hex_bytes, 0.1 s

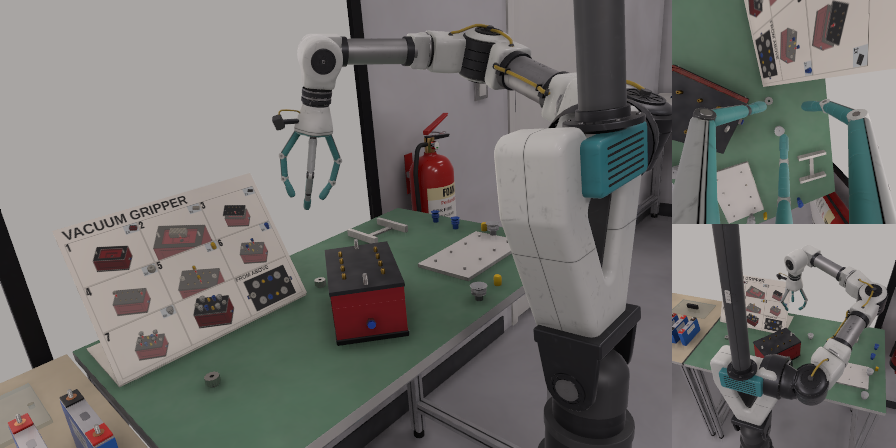R -101 304 1081, -23 96 13, -2 -14 99, 61, tips 0 -37 199, 32 19 200, -32 18 199. Base. Camera 517, -4 33 94, 99 13 0

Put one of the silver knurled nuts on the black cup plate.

7D67EC9158317A582BA63800800800800800800800800800800800800
